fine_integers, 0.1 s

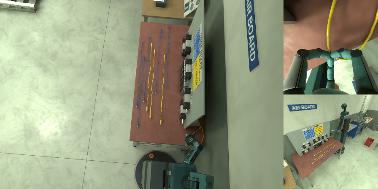R 208 319 24, 0 0 -100, 46 -89 0, 4, tips 0 -11 137, 8 5 138, -9 5 138. Base. Camera -256 67 2122, 0 30 -95, 100 8 3
20754,31921,2413,-30530,-7389,38,391,0,-1114,13687,815,470,13769,-885,511,13812,0,0,0

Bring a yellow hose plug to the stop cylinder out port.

20090,31892,2606,-30531,-7385,35,0,0,-727,13380,80,58,13258,-95,95,13263,-6,0,-1
